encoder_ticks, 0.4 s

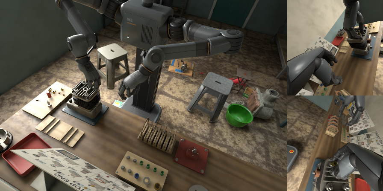R joints 109 67 -108 121 106 -40 -3, 501 -78 198, -7 -20 -98, 34 92 -21, 21, tips 17 28 123, 25 65 124, 6 66 125, -13 41 66. L joints 76 90 -76 138 72 -47 40, 505 144 243, 0 0 -100, -83 56 0, 47, tips 17 -15 124, 26 -78 125, 6 -78 125, -13 -40 66. Torso joints 686. Base. Camera 1014 399 832, -65 -24 -72, -43 90 9
3285,2809,816,3429,3257,1594,2011,21,17,28,123,25,65,124,6,66,125,-13,41,66,2908,3077,1183,3615,2863,1516,2507,47,17,-15,124,26,-78,125,6,-78,125,-13,-40,66,686,0,0,2048

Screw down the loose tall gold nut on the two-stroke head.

3160,2734,994,3264,3487,1330,1323,21,17,27,123,25,65,124,6,66,125,-13,40,66,2909,3077,1183,3615,2864,1515,2507,47,16,-15,124,26,-79,125,6,-79,125,-13,-40,66,686,0,0,2048
